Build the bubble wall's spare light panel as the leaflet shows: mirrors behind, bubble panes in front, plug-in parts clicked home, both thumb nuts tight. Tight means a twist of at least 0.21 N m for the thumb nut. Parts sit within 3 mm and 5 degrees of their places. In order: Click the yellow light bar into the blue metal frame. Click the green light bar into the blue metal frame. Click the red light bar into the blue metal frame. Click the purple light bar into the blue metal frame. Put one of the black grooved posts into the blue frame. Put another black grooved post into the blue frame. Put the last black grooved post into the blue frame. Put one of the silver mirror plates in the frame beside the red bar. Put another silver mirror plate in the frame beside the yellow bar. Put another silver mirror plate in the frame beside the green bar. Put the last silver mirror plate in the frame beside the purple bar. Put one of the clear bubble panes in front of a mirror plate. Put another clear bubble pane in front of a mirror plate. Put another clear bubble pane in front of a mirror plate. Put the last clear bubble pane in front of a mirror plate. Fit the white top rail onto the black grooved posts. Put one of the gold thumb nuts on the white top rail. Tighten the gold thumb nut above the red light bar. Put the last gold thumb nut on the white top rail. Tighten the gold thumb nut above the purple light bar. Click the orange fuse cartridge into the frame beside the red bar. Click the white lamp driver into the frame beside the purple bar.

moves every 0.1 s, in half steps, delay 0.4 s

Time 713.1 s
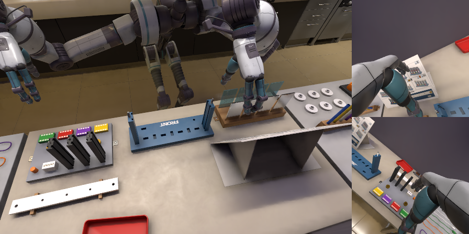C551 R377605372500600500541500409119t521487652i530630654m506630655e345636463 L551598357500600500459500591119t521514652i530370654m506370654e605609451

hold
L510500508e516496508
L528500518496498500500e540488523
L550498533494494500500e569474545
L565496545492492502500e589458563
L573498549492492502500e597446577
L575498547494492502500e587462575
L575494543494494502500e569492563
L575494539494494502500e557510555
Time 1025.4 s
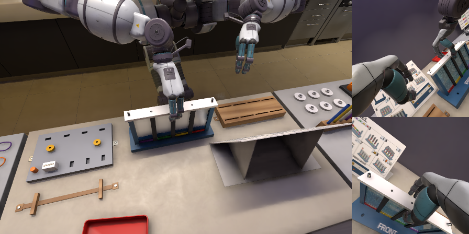C551 R500622362499600497524498403057t521519653i530597655m505597655e386552431 L565603399493589455515545588031t521468653i530417655m506416655e659582522

R472456496 L532502522500508502500e513512546
R452468489 L530504520500510500500e511508546
R434484487 L530504518500510500500
R422496487t500503500i500498500m500498500 L532506518502510500500
R418498487500500498500t500507500i500495500m500495500 L534504520502510500500
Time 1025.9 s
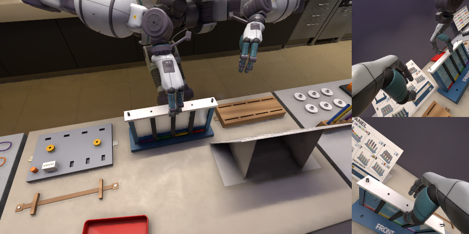C551 R498612362499600497524497403057t521519653i530597655m505597655e384551434 L570603403490589455519546587031t521468653i530417655m506416655e662585532

R416500487t500506500i500495500m500495500 L534504522500508500500
R414500485t500505500i500495500m500495500 L534502520500508500500
R416498483t500502500i500498500m500499500e450560523 L534504518502508500500
R416500483t501510499i500493499m500497499 L528504514502508500500
R416504485500500500500t500501500i500498500m500498500 L522502512500506500500
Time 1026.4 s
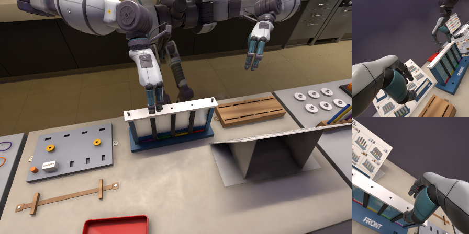C551 R481609359500600497524497403052t521522653i530595655m505594655e371560439 L578604408487589457526545585031t521468653i530417655m506416655e665589541

R418508489t500504499i500496499m500497499 L514502510500504500500
R422516491t499496500i500502500m500500501 L508500508
R428528491 L504500502
R430542491
R434554491 L502502500
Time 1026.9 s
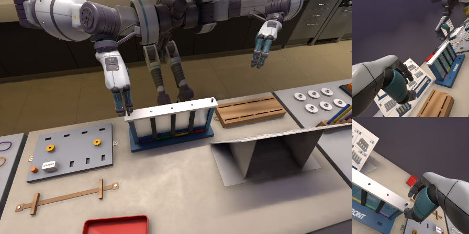C551 R456609354501600497524497403037t522530653i529587654m505589654e355580448 L586605413484589457532546583031t521468653i530417655m506416655e666593552

R438562491m500500499
R440564491 L500500500
R444564491 Le498490500
R452568493
R462572495
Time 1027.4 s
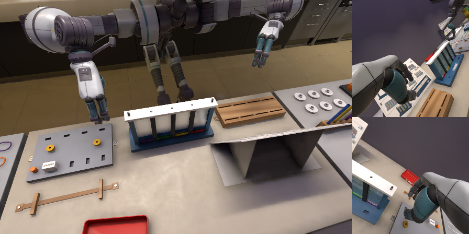C551 R438618352501600497524497403041t521527653i530589654m505589655e348596453 L587605414484589458533545583031t521468653i530417655m506416655e666593552

R474576496
R482576496
R486572498
R490562500e496526516 L500500500500502500500
R494546500
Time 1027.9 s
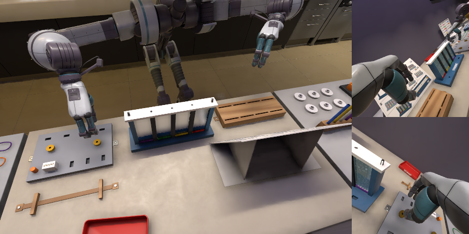C551 R423639350501600497524497403041t521527653i530589654m505589654e343618460 L587605414484589458533545583031t521468653i530417655m506416655e666592553

R500532500
R502518500
R502510500 L500500500
R502506500
R502504500
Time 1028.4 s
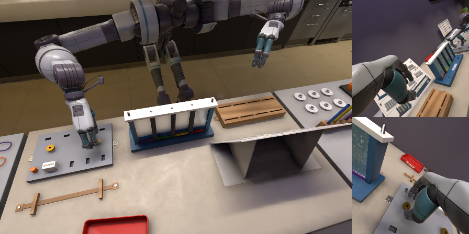C551 R420655349501600497524497403041t521527653i530589654m505589654e343625464 L587605414483589458534545583031t521468653i530417655m506416655e666592553

R500502500
hold
hold
hold
hold
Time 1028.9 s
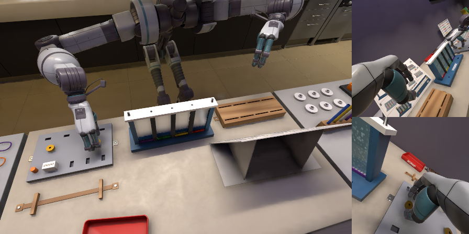C551 R421657349501600497524497403041t521527653i530589654m505589654e343625464 L587605414483589458533545583031t521468653i530417655m506416655e666592553

R500506500
R500512498
R498516498
R498514498t500501500m500499500
R500510500m501500500
R502506500t501506500i500497500m500498500
Rt500501500i500499500
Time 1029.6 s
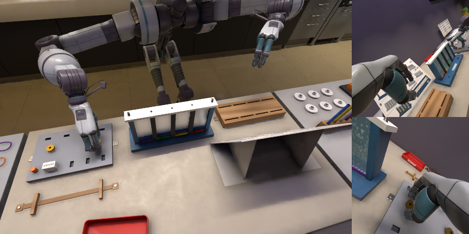C551 R421659349500600497524497403041t521527653i530589654m505589654e343626464 L587605414483589458533545583031t521468653i530417655m506416655e666592553

Rt501505500i500497500
Rt501509498i500495499m500497499
R498504500t501514497i500492498m500496499
Ri500493498m500495499
R500502500t499492502i500504501m500501501
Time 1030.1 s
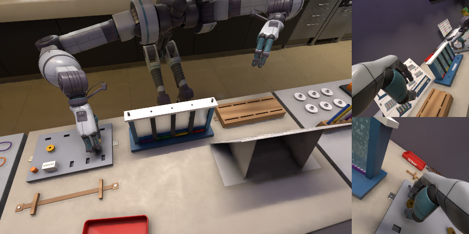C551 R421661349501600497524497403037t521530653i529587654m506587654e342626464 L587605414483589458533545583031t521468653i530417655m506416655e666592553

Rt499491502
Rt500498501i500501501m500501501
R500504500t501508498i500494499m500497499
Rt501514497i500490498m500495499
Ri500492498m500495498
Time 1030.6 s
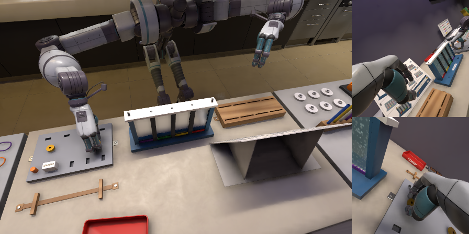C551 R421661349501600497524497403029t522535652i530585654m506585654e342626464 L587605414483589458533545583031t521468653i530417655m506416655e666592553

Rt500508498i500495499m500496499
Rt501509498i500494499
hold
Rt501510498i500493498m501495499
Rt501511497
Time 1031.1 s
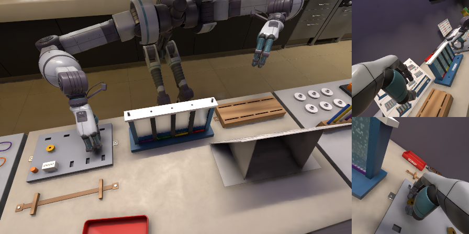C551 R421661349501600497524497403021t522540651i530580654m505583654e342626464 L587605414483589458533545583031t521468653i530417655m506416655e666592553

Ri500492498m501494499
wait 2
R500498500
R500490500
R500480498
R502468498
